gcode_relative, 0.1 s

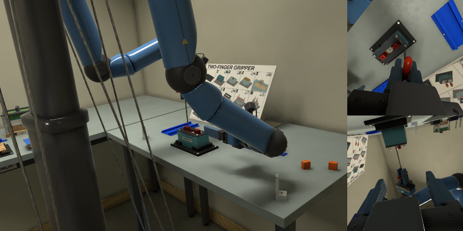R 355 -135 921, 22 98 0, -98 22 0, 80. L 432 69 996, 0 -1 -100, 88 47 0, 16. Base. Camera -410 -699 1238, 68 68 -27, 68 -72 -10

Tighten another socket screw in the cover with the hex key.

T2 G91 G1 X0.0 Y0.0 Z0.0 A0.0 B0.0 C0.0 S8.7
